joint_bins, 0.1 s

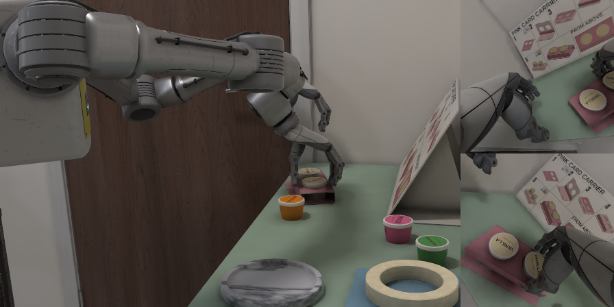R joints 85 -4 -86 46 -130 71 -90, 656 205 847, 0 0 -100, 98 -21 0, 71, tips 11 7 134, 25 95 136, 6 94 135, -11 93 132. L joints 31 48 -17 96 49 -73 12, 707 396 933, 0 0 -100, -97 25 0, 73, tips 11 -6 134, 25 -95 136, 7 -96 136, -11 -96 132. Torso joints 748. Base. Camera 107 -1231 1334, 23 94 -26, 97 -25 -6

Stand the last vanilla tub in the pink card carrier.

128 128 128 128 128 128 128 180 128 128 128 128 128 128 128 128 128 128 128 128 128 128 128 128 128 128 128 180 128 128 128 128 128 128 128 128 128 128 128 128 128 128 128 128
